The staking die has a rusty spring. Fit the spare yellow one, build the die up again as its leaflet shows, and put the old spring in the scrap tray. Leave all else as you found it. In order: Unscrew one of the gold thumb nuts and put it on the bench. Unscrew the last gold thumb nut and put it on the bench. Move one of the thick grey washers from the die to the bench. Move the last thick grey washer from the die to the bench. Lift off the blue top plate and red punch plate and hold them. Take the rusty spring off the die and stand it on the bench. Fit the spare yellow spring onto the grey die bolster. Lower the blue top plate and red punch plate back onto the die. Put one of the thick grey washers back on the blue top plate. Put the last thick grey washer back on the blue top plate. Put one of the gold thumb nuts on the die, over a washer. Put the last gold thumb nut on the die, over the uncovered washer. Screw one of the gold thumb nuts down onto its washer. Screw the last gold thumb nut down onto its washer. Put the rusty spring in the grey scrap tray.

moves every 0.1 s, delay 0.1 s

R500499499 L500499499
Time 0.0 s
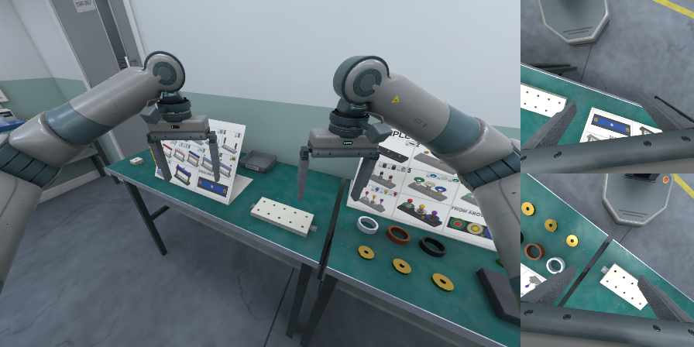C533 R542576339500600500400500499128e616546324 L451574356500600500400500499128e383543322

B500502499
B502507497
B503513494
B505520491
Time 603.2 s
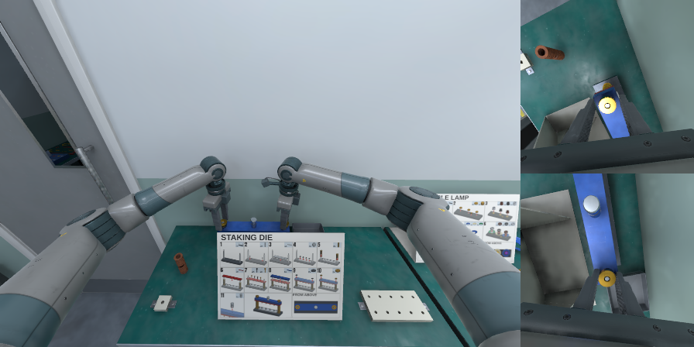C533 R526650376500600500535500594032e598583330 L461649376500600500526500597050e399595320

R502500498500523500500
R502500498500523500500
R502500498500524500500
R502500498500524500500
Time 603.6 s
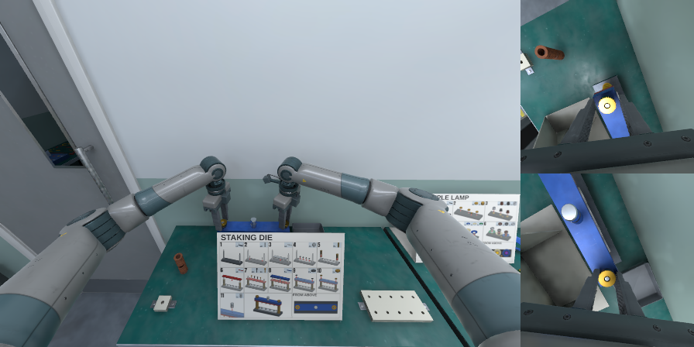C533 R526650376500600500559500580032e598584329 L461650376500600500526500597050e398595320

R502500498500524500500
R502500498500523500500
R502500498500519500500
R502500498500514500500
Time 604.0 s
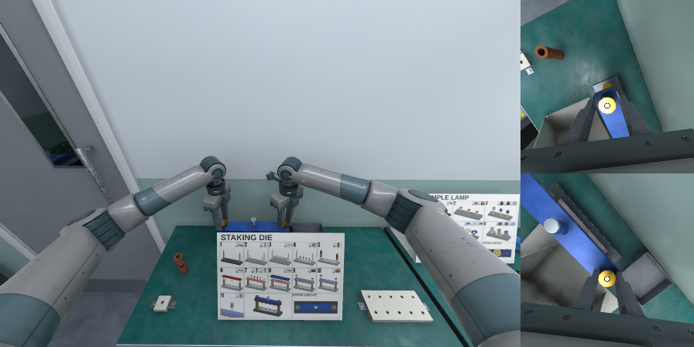C533 R526650376500600500580500560032e597585329 L461649376500600500526500597050e398595320

R502500497500511500500
R502500497500509500500
R502500497500509500500
R502501497500509500500
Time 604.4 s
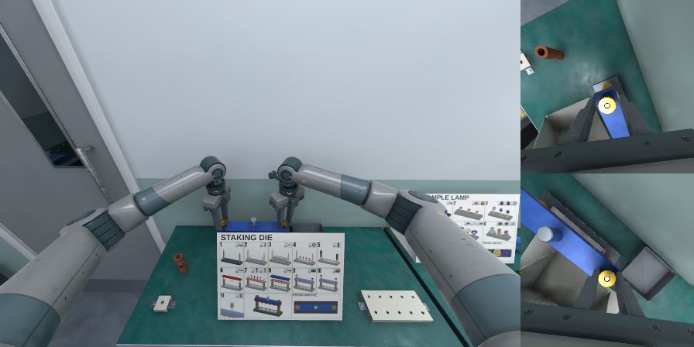C533 R526650376500600501586500552032e597585329 L461650376500600500526500597050e398595320

R501499498500498500500
hold
hold
hold
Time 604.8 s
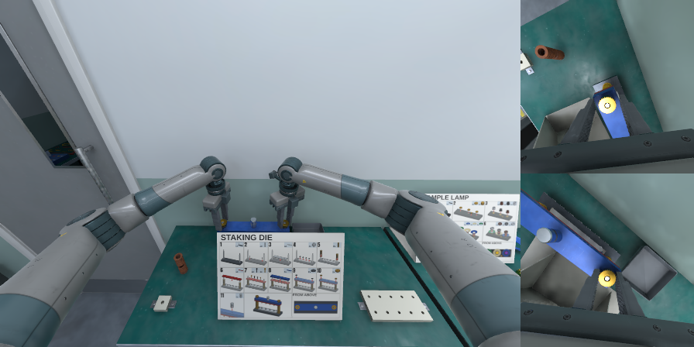C533 R526650376500600501586500552032e598585329 L461649376500600500526500597050e398595320

hold
L500499499500500500460
L500499499500500500460
L500499499500500500460
L501499499500500500490
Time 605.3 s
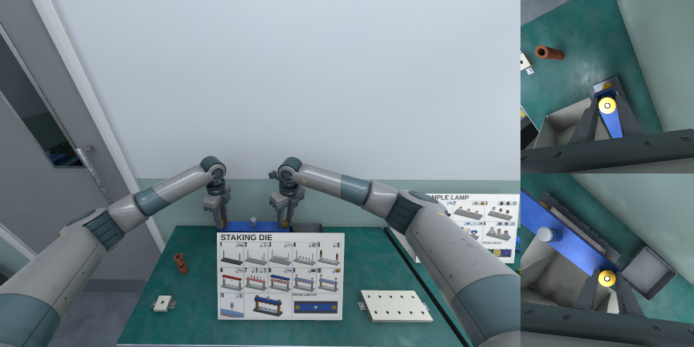C533 R526650376500600501585500552032e597585329 L461650376500600500526500597032e398595320

R500499499 L501499499500500500490
L501499499500500500490
R500499499500500500500
R500499499500501500500 L501499499500501500500
R500499499500502500500 L501499499500502500500
R500498499500503500500 L501499499500503500500
R500498499500504500500 L501499499500504500500
R500498499500505500500
R500498499500505500500 L500499499500504500500
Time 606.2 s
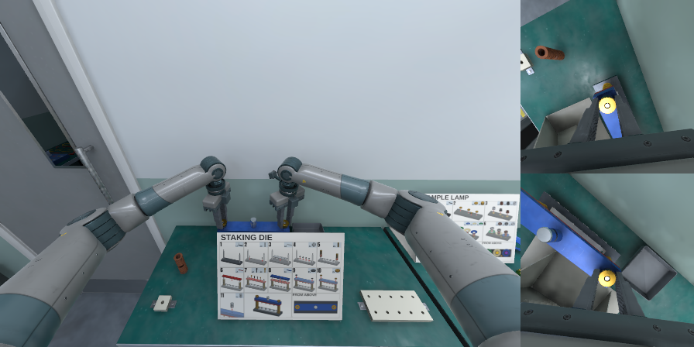C533 R526650376500600500586500551032e597585329 L461650376500600499527500596032e398595320

hold
hold
hold
hold
hold
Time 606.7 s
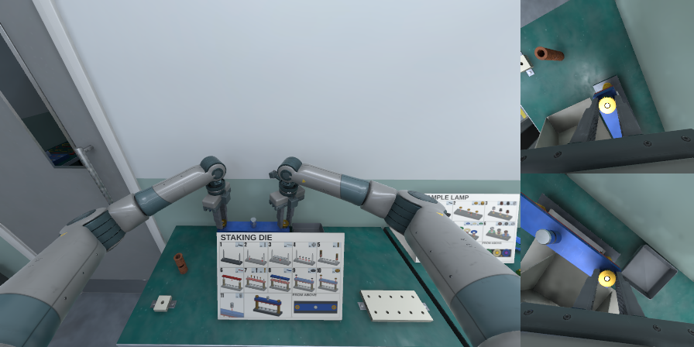C533 R526650376500600500587500549032e597585329 L461650376500600499528501596032e398595320

R500498499500502500518 L500499499501503500518
hold
L500499499500502500500
hold
